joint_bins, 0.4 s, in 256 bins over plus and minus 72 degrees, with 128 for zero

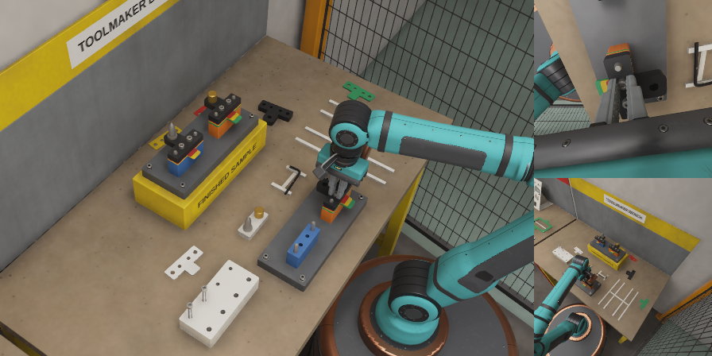R joints -8 -32 125 0 87 105, 330 38 107, -1 0 -100, 99 -12 -1, 11. Camera 147 1043 1292, 22 -62 -76, -91 -41 7

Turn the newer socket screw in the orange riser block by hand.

129 128 128 129 128 186 1
